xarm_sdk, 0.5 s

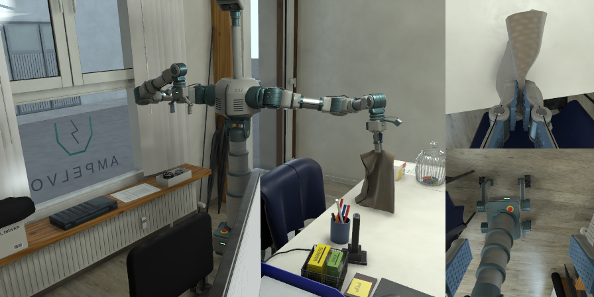R 361 -129 1174, 0 0 -100, 0 -100 0, 96. L 145 795 1028, 10 13 -99, 95 -32 6, 4. Base. Camera 1949 1033 1539, -83 -48 -27, -49 87 -4
right.set_servo_cartesian([360.7, -129.4, 1173.9, 179.9, 0.0, 0.0])
right.set_gripper_position(850)
left.set_servo_cartesian([145.0, 794.7, 1028.5, 176.8, -9.2, 71.7])
left.set_gripper_position(37)
base.move(0.0, 0.0, 0.0)

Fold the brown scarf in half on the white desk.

right.set_servo_cartesian([360.7, -129.5, 1174.0, 180.0, 0.0, 0.0])
left.set_servo_cartesian([218.2, 795.0, 1071.0, 179.1, -10.5, 56.7])
left.set_gripper_position(0)
base.move(0.0, 0.2, 0.0)
